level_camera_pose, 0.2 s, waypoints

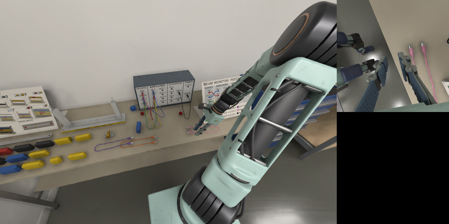R 174 596 424, -38 93 -2, -8 -1 100, 28. Base. Head -14 46. Camera 706, 0 72 70, 100 0 0
R544649356462593498492499600028 B500500500 E500500

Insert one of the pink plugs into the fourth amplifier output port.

R546646371463593498493499600028 E500496
